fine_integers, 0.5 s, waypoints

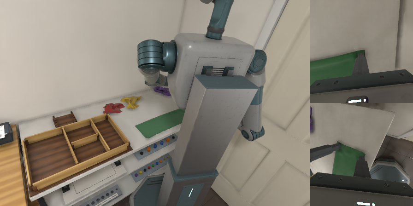R 416 -278 18, 35 24 -91, -75 -51 -42, 0. L 540 -219 6, 5 -24 -97, 40 -88 24, 0. Base. Camera -587 392 855, 79 -24 -56, -21 -97 12
41603,-27803,1835,-24265,12741,-2832,0,53975,-21879,631,28299,6013,58,0,0,0,0

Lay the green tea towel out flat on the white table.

40982,-26828,4083,-24285,12750,-2800,0,53889,-21809,-272,28286,6023,-37,16,24,9,2
